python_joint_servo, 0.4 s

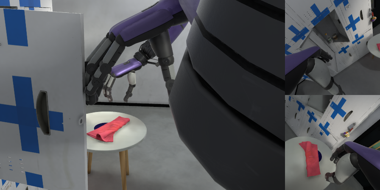R joints -8 119 -19 104 53 8 51, 732 -728 530, 13 1 -99, 95 30 13, 66, tips 26 36 217, 37 129 219, 7 128 219, -22 129 213, -48 133 191. L joints 113 17 -74 121 -116 109 -85, 662 2 815, 0 0 -100, -100 0 0, 168, tips 26 18 216, 37 -182 218, 7 -183 219, -22 -184 213, -49 -181 180. Torso joints 130. Camera 681 562 1010, -6 -94 -33, -100 5 6
right.servo_j([-0.145, 2.079, -0.325, 1.817, 0.919, 0.139, 0.884])
right.gripper.move(0.066)
right.move_thumb(0.026, 0.036, 0.217)
right.move_index(0.037, 0.129, 0.219)
right.move_middle(0.007, 0.128, 0.219)
right.move_ring(-0.022, 0.129, 0.213)
right.move_little(-0.048, 0.133, 0.191)
left.servo_j([1.970, 0.305, -1.290, 2.113, -2.019, 1.910, -1.490])
left.gripper.move(0.168)
left.move_thumb(0.026, 0.018, 0.216)
left.move_index(0.037, -0.182, 0.218)
left.move_middle(0.007, -0.183, 0.219)
left.move_ring(-0.022, -0.184, 0.213)
left.move_little(-0.049, -0.181, 0.180)
torso.move(0.130)

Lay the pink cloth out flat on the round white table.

right.servo_j([-0.380, 2.182, -0.152, 1.746, 0.767, 0.271, 0.927])
right.gripper.move(0.084)
right.move_thumb(0.026, 0.026, 0.218)
right.move_index(0.037, 0.139, 0.219)
right.move_middle(0.007, 0.139, 0.219)
right.move_ring(-0.022, 0.139, 0.213)
right.move_little(-0.048, 0.143, 0.191)
left.servo_j([1.970, 0.305, -1.288, 2.111, -2.015, 1.910, -1.492])
